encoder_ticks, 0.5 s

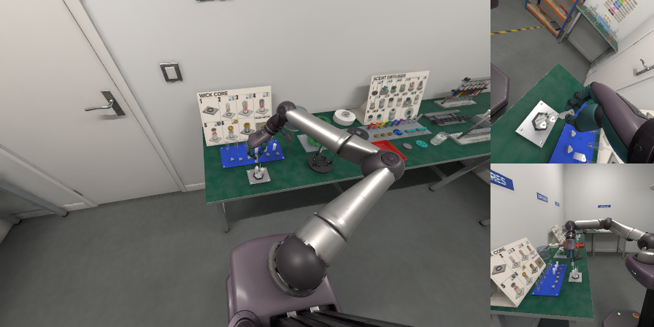R joints 58 76 91 91 -43 75 -69, 510 12 933, 2 -1 -100, -13 99 -1, 4, tips 15 37 124, 24 55 125, 6 58 125, -10 41 60, -22 40 54. Torso joints 637. Base. Head -9 52. Camera 17 141 1516, 61 -9 -79, -15 -99 0
2705,2912,3085,3081,1557,2902,1268,4,15,37,124,24,55,125,6,58,125,-10,41,60,-22,40,54,637,0,0,2048,1950,2636

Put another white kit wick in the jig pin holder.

2784,2905,3088,3191,1541,2827,1344,0,15,43,123,24,52,124,6,55,123,-10,41,60,-22,40,54,639,0,0,2048,1951,2635
